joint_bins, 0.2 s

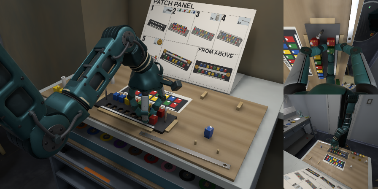R joints 29 14 107 -18 -85 -155, 433 -237 37, 0 -1 -100, -53 85 -1, 25, tips 0 -20 153, 19 11 152, -18 10 152. Torso joints 709. Base. Camera -178 -289 464, 86 9 -51, 10 -99 0

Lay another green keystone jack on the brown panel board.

128 128 128 128 128 128 31 128 128 128 127 127 128 129 127 128 128 128 128 128
